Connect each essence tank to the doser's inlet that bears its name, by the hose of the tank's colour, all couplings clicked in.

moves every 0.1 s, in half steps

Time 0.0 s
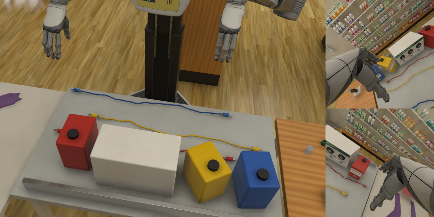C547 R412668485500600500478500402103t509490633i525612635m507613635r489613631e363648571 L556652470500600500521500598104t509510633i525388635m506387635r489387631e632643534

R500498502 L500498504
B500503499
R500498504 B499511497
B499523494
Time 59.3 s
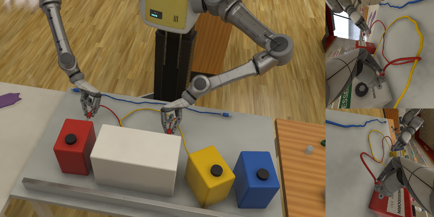C547 R431746470492579439599500487004t516534634i518562635m507548567r489547560e391638554 L515745450492579439599500486004t516465634i517438636m507452568r489453560e623673501

R499502496498490498500t504519494i504480492 L487506499t504465484
R500498500t503515495i501483493 L496502501500502502500t504465484
R500496502500500500500 Lt503468486i506532483m500499499
Rt504516495 Lt502476491i505525489r500499499
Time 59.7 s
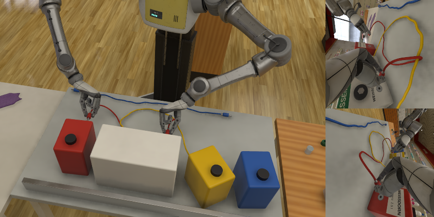C547 R431746470495578438600499490005t516533634i517561635m507548567r489547560e392639553 L514745450490579439599500484004t516465634i518438636m507451568r489453560e622673500

Rt504517495i502484494 Lt501484495i503517494m500499499
Lt501484495
Lt501483495
R500500502 L500498502t501483494m500501500r500501500
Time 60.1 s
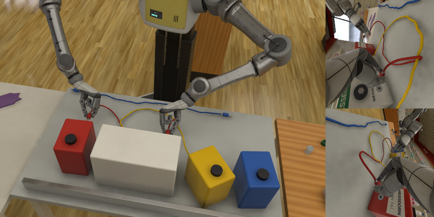C547 R431746470494578438600499490005t516533634i517562635m507548567r489547560e392638553 L514745450490579439599500484006t516466634i518438636m507451567r489453559e622673500

Lt501483494
R500498502 Lt502483494
Lt502482494
Lt502482495
R500500500 L498500500t502482495
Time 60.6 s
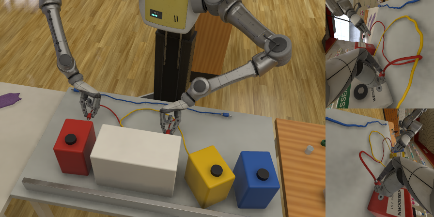C547 R431746469494578438600499490005t516533634i517562635m507548567r489547560e392639553 L514745449490579439599500484005t516467634i518438636m507451567r489453559e622673500

R500504490 L496506493498500498500t502482495r500500501
R497510476502500500500 L496514480494500499500t502482494
R495516460506500501500 L494520464492500502500t502482494
R497520447506500501500 L494524454490498502500t502480494i502518493
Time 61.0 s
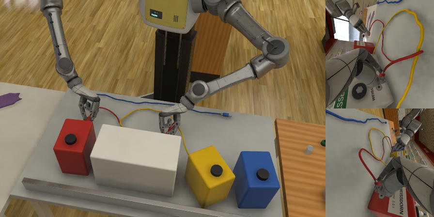C547 R430749465495580440600499490005t516533634i517562635m507548567r489547560e396641549 L513748445490577437599500484005t516466634i518438636m507451567r489453560e620677499

R499516447504500501500t504519494i503483493 L494522454492498500500t503477492i503522491
R497510458502502500500 L495512460t503473490i504525488
R495500470t504517495i503484494 L496502472496500501500t504470488i505528486
R496498482t504517495 L494498483t504467486i505531484
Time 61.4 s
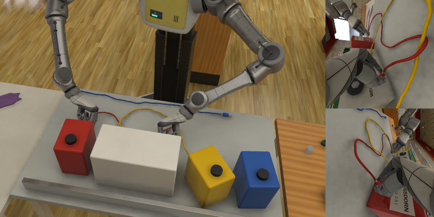C547 R430751455495581442599499490005t516533634i517561635m507548567r489547560e403645542 L512752436490574434599499485005t516467634i518439635m507451567r489453560e616681498

R498498492t504517495 Lt504470488i505527487
Rt504517495 Lt503477492i503520491r500500499
Rt504517495 L500498502t502482494i503515494
Lt502482494
